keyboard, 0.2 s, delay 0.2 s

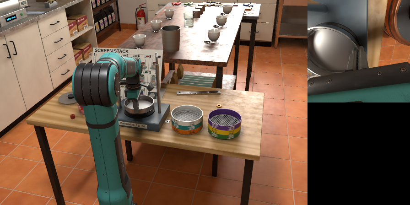R -129 780 1308, 0 100 0, -15 0 -99, 3. Base. Camera 876, -3 49 87, 100 6 0

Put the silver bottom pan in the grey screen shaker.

> a1 f6 x3
